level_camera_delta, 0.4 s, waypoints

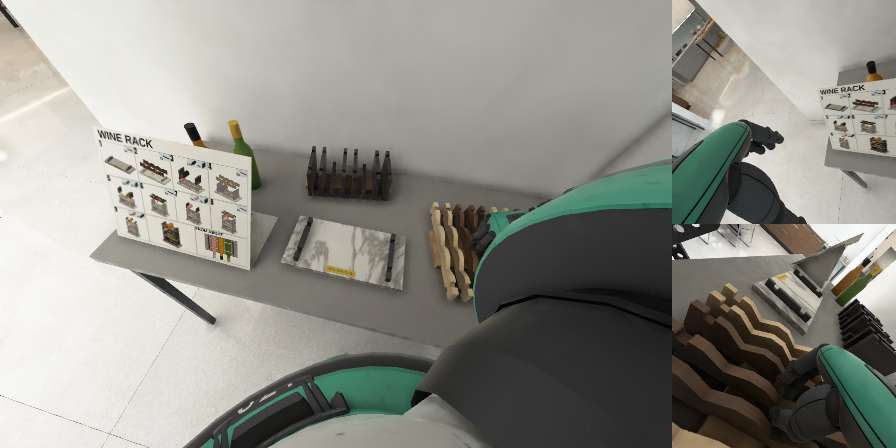R 427 567 354, -13 99 1, -99 -13 8, 9, tips 15 34 124, 24 58 125, 6 59 125, -10 40 66, -22 39 59. L -525 86 172, 0 100 0, 45 0 -89, 96, tips 15 12 123, 21 -106 124, 4 -106 125, -13 -107 122, -28 -104 102. Base. Head -27 50. Camera 603, 2 80 60, 100 -3 0

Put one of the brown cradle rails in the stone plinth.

R500483500501499501491t501512496i499494498m500495498r500500495l501501496 L500500500500500500500 B500500500 E501500
